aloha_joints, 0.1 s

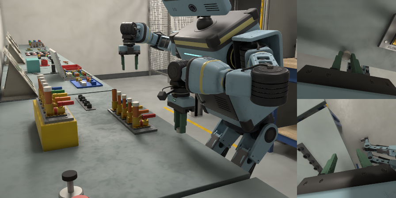R joints 115 97 -66 132 -76 105 -44, 308 -432 163, 0 0 -100, -99 16 0, 60. L joints 107 59 -83 135 -96 92 76, 368 232 37, 0 0 -100, 2 -100 0, 26. Torso joints 390. Base. Camera 877 1118 408, -39 -89 -25, -91 40 -1
[1.867, 1.026, -1.448, 2.355, -1.678, 1.611, 1.335, 0.23, 2.013, 1.689, -1.159, 2.300, -1.319, 1.836, -0.763, 0.55, 0.390, 0.000, 0.000, 0.000]

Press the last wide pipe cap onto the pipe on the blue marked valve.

[1.934, 1.019, -1.385, 2.355, -1.566, 1.674, 1.345, 0.20, 2.013, 1.689, -1.159, 2.300, -1.319, 1.836, -0.764, 0.55, 0.390, 0.000, 0.000, 0.000]
